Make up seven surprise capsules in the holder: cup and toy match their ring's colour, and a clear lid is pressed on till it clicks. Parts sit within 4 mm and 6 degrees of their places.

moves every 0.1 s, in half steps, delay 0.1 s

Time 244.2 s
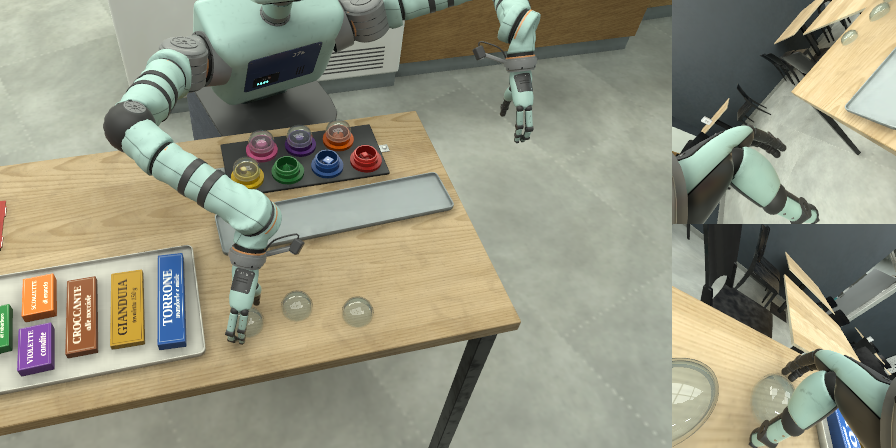C549 R470745407501600500470500405072t513497605i518581605m503581605e416687473 L605716514501600501479499598072t513503604i517419606m504419606e600683609

Rt500505499i500493500m500494500
Rt500510499i500488500m500488500
Rt500511500i500487500m500488500
Rt500513500i500487500m500488500
Rt500502500i500499500m500498500
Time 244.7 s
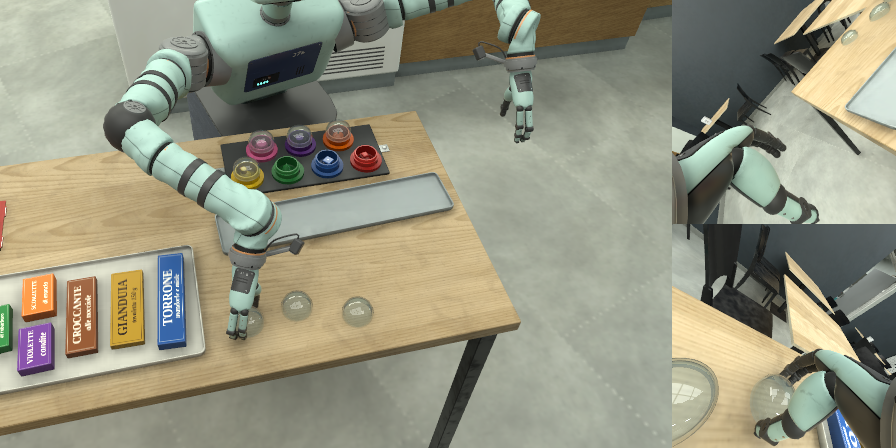C549 R470745407501600500470500405054t513504604i518571605m503571605e416687473 L605716514501600501479499598072t513503604i517419606m504419606e600683609

Rt500508500i499498500m500501500
Rt500513500i499496500m500500499
Rt500514500i499493500m500498500
R499492502t501512500m500496500
R497484501i500491500
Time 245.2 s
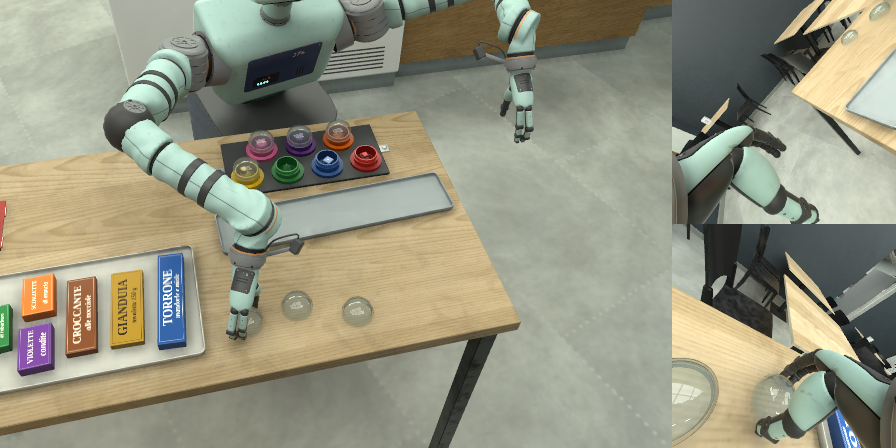C549 R470745407501600500470500405053t513506604i518572605m503572605e416687473 L605716514501600501479499598072t513503604i517419606m504419606e600683609

R498468504i500491499m501495499
R499446506
R500434524
R506432553
